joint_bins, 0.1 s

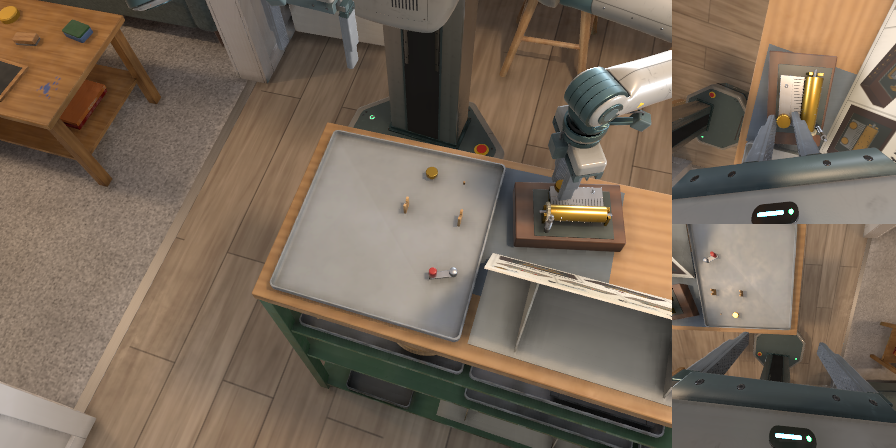R joints 109 11 -63 102 -63 114 -79, 442 11 1185, 0 0 -100, 0 -100 0, 128. L joints 55 85 -41 126 96 -103 162, 405 477 942, 0 0 -100, 85 52 0, 30. Torso joints 626. Camera 1069 470 1955, -37 -31 -87, -43 89 -14

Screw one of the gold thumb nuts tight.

128 128 128 128 128 128 128 255 128 128 128 128 128 128 128 53 128
